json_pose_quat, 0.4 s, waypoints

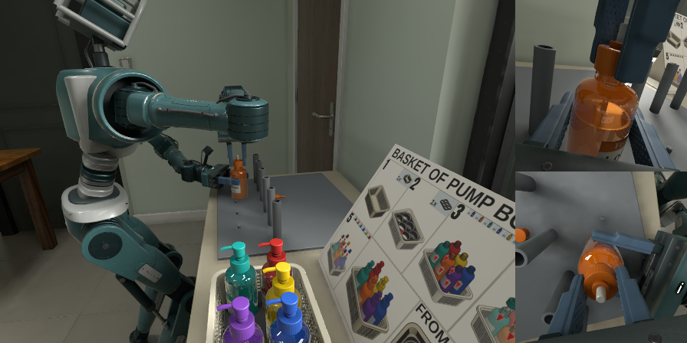R 336 -221 951, 0 0 -100, -86 52 0, 31. L 339 -228 895, 52 -86 0, -86 -52 0, 53. Base. Camera -114 -1010 1241, 52 78 -34, 82 -57 -4
{"right": {"position": [0.336, -0.221, 0.951], "rotation": [0.001, 0.491, -0.871, -0.002], "gripper": 0.031}, "left": {"position": [0.339, -0.228, 0.895], "rotation": [0.346, 0.616, -0.350, 0.615], "gripper": 0.053}, "base": [0.000, 0.000, 0.000]}

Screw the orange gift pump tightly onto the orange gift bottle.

{"right": {"position": [0.336, -0.221, 0.948], "rotation": [0.001, 0.445, -0.895, -0.001], "gripper": 0.025}, "left": {"rotation": [0.346, 0.617, -0.350, 0.614], "gripper": 0.044}}
